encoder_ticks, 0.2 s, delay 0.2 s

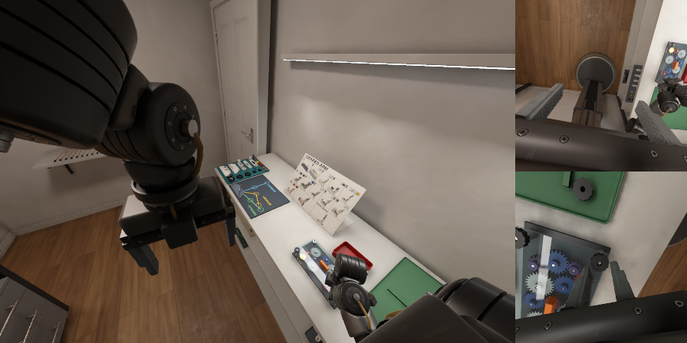R joints -17 3 18 122 26 -108 101, 268 -398 51, 0 0 -100, -61 79 0, 29. L joints 141 4 -93 119 -60 43 -144, 316 -1 537, 0 0 -100, 0 -100 0, 110. Torso joints 935. Base. Head -23 34. Camera 131 -34 799, 76 -32 -56, -39 -92 0
1854,2082,2248,3432,2347,822,3202,29,3655,2089,987,3403,1369,2542,414,110,935,0,0,2048,1788,2440

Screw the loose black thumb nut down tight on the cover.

1844,2073,2272,3439,2357,822,3168,29,3655,2089,986,3402,1369,2542,412,110,935,0,0,2048,1788,2440
